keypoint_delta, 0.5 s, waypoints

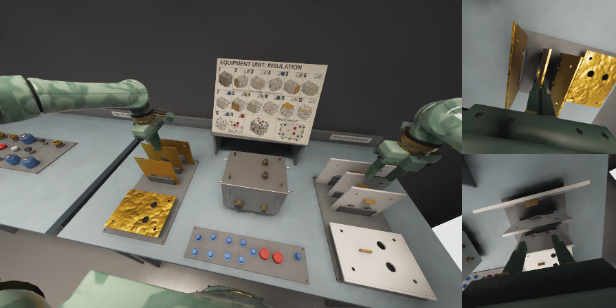R 468 392 289, 1 100 0, 98 -1 -18, 50. L -288 414 448, 0 100 0, -18 0 -98, 3. Base. Camera 574, 0 71 70, 100 0 0

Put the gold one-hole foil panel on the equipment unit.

R500500499500499501500500501 L536437484496500506503500494 B500500500
